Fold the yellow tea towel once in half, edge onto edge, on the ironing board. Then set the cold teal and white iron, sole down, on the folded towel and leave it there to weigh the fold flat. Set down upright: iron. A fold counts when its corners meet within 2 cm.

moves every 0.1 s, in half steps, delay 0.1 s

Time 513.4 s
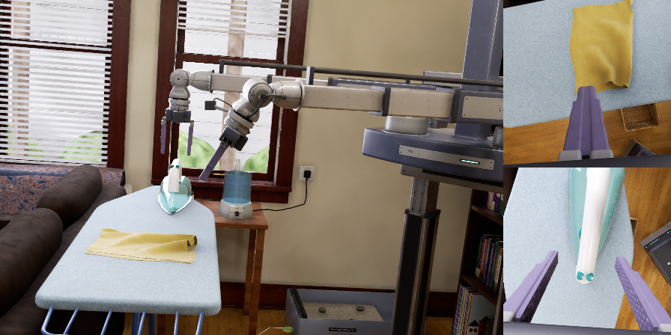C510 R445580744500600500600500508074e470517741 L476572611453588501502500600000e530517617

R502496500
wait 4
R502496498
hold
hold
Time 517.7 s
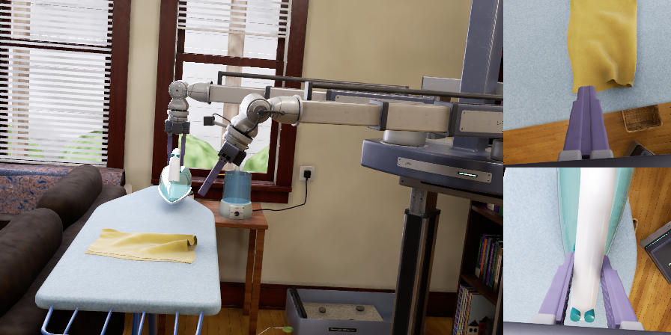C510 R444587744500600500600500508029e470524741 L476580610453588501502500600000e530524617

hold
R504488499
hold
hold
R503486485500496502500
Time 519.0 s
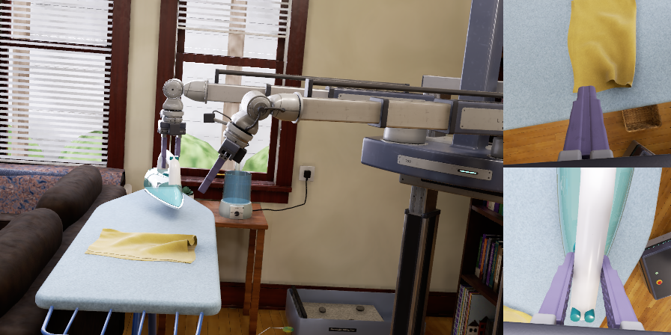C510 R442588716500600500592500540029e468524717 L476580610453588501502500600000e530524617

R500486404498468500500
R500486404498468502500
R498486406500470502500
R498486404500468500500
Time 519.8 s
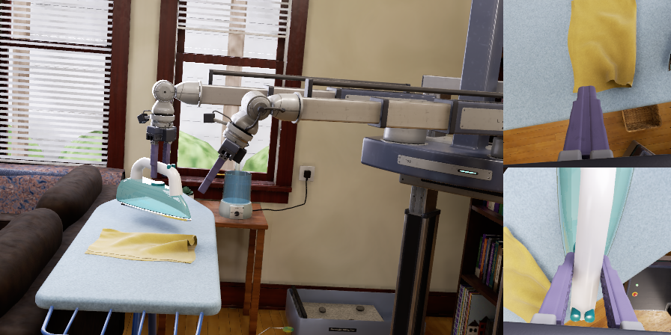C510 R440588676500600500563500577029e465524682 L476580610453588501501500600000e530524617

R500486404500470502500
R502486403498468502500
R502486405500468500500
R502486403500468500500
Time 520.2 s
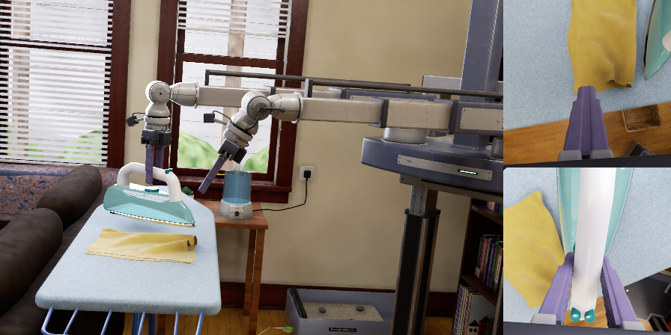C510 R439588656500600500544500590029e463524665 L476580610453588501501500600000e530524617

R500486404500468500500
R502486403498468500500
R502486405498470500500
R502486416500472502500
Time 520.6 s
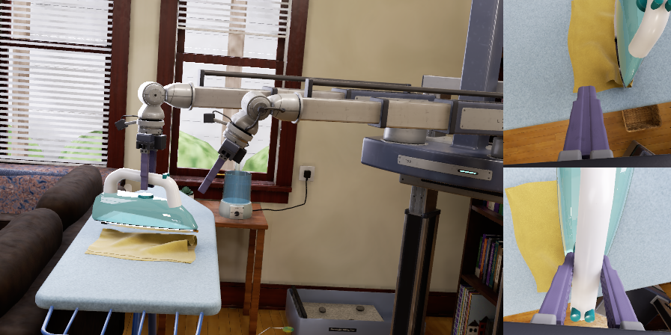C510 R438588636500600500522500598029e461524647 L476580610453588501502500600000e530524618

R501486430500476502500
R503486448500482500500
R504486462498488500500
R504486481
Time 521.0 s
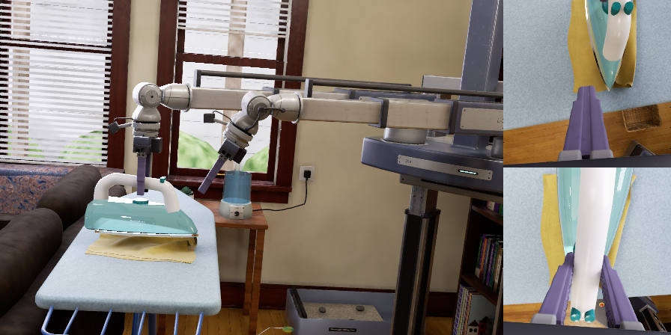C510 R438588624500600500508500600029e461524636 L476580610453588501502500600000e530524618

hold
R504486499502500500500
hold
hold
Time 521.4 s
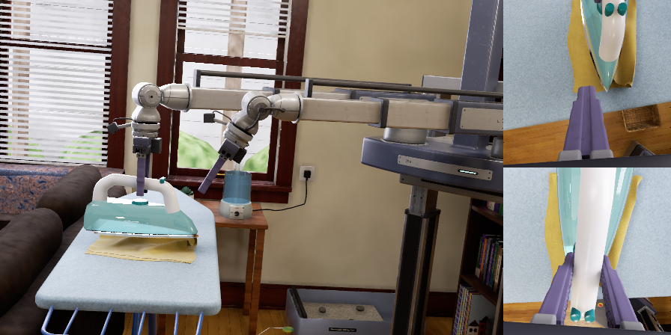C510 R438588623500600500507500600029e460524635 L476580610453588501502500600000e530524618

R502492502 L504500499
R503504503e498518502 L504512501e498518500
R504524501e498532502 L504532501e494532499
R504538499e500546500 L502546500e494546499
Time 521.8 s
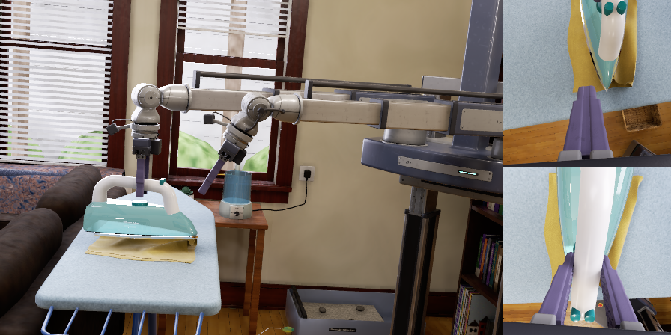C510 R438590623500600500507500600029e460527635 L476583610454589501502500600000e530527618

R504540499e500546500 L502546500e498546498
R504528501e500542500 L504536501e502542500
R504512501e500526502 L504518501e502526502
Re498510500 L504502501e502510500
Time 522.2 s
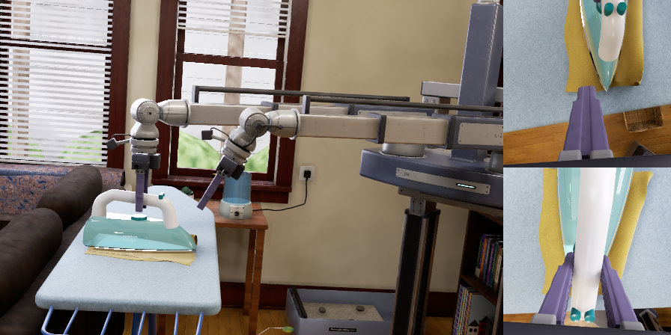C510 R438598623500600500507500600029e460535635 L476591610454589501502500600000e530535617

Le502506500
Le502506500
Le502506500
Le502506500
Le502506500
Le502506500
R504500501500500500540 Le502506500
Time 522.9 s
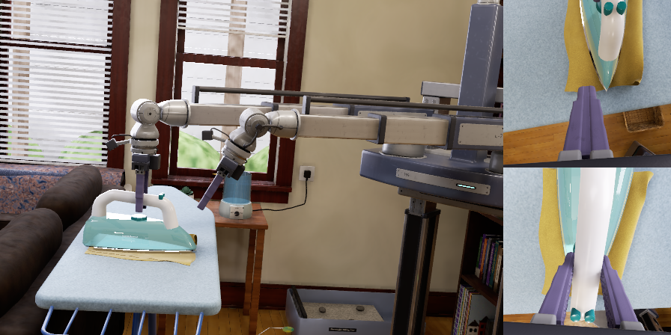C510 R438598623500600500507500600029e460535635 L476591610454589501502500600000e529535618

R504500501500500500540
R502500502500500500540
R502500500500500500540
R502500500500500500540
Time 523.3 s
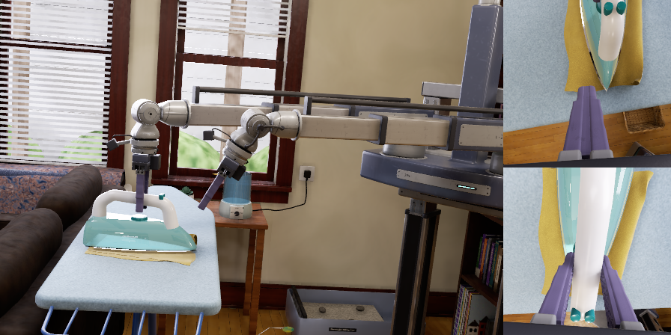C510 R438598623500600500507500600031e460535635 L476591610453588501502500600000e530535617

R502500500500500500540
R502496500500500500534
hold
hold
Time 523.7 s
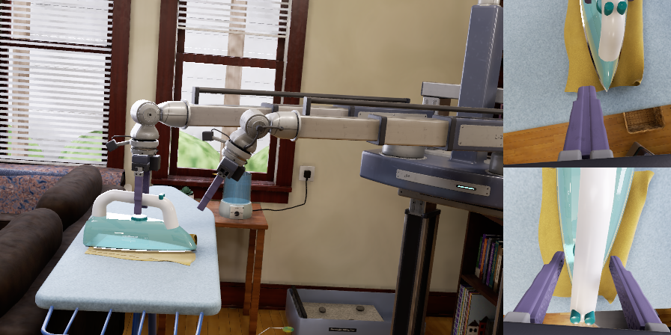C510 R438598623500600500507500600067e460535635 L476591610453588501502500600000e530535617

hold
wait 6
R504496501
hold
R504496501
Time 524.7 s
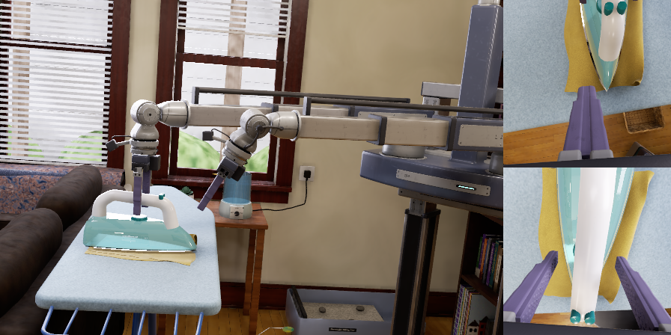C510 R438598623500600500507500600074e460535635 L476591610453588501502500600000e530535617

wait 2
R502494502 L502494502
R502484502e502488502 L502484502e500488500
R502470500e502474500 L504470499e500474500
R504454499e502462500 L504454499e502462500
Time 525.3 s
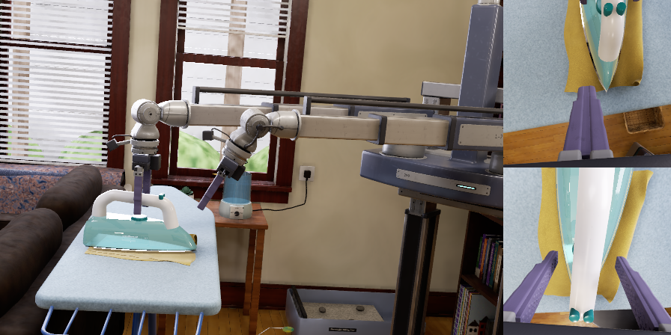C510 R438597623500600500507500600074e460533635 L476589611453588501502500600000e530533618

R504442499e502454500 L504442499e506454499
R504434501e502452502 L502436502e508452500
R502436500e502454500 L502438500e506454501
R502438500e500454500 L502442500e502454500
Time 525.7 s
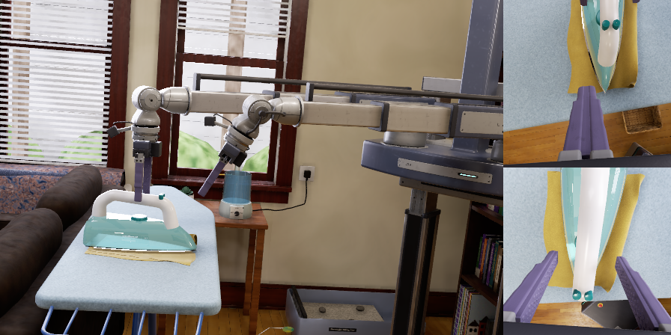C510 R438587623500600500507500600074e460523635 L476579610451587501501500600000e531523618

R502436500e500454500 L504442499e502454500
R502436502e502454502 L504442501e502454500
R502436502e502454502 L504442501e502454500
R504444499e502454500 L502448500e496454501
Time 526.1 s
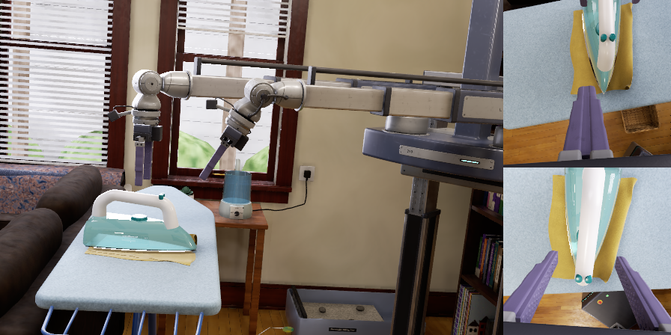C510 R438577623500600500507500600074e460513635 L476569610451587501502500600000e531513618

R504456499e502460500 L502460500e492460500
hold
hold
hold
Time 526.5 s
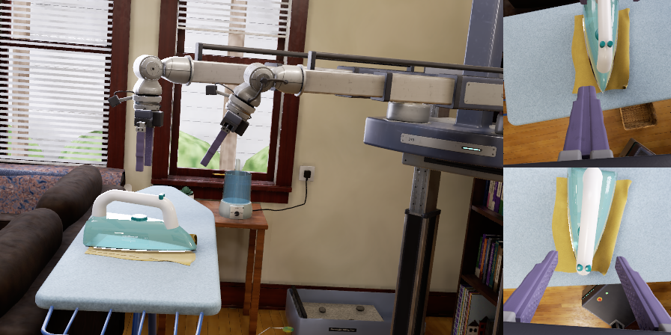C510 R438571623500600500507500600074e460508635 L476563610453588501502500600000e530508618

hold
hold
hold
hold
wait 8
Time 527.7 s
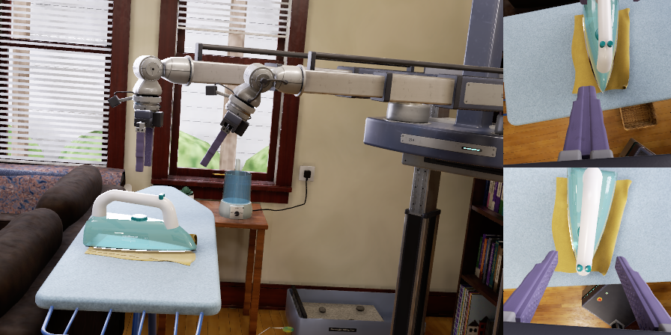C510 R438571623500600500507500600074e460508635 L476564610453588501502500600000e530508617

hold
hold
hold
hold
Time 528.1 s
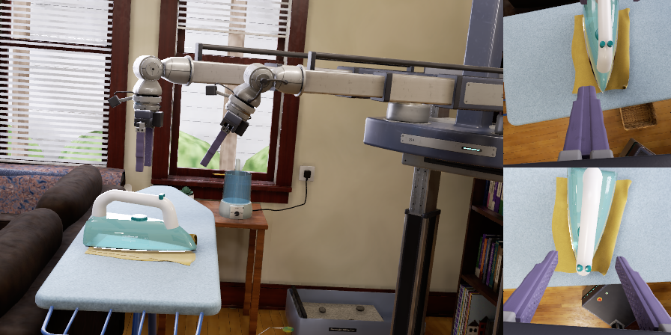C510 R438571623500600500507500600074e460508635 L476564610453588501502500600000e530508617

done
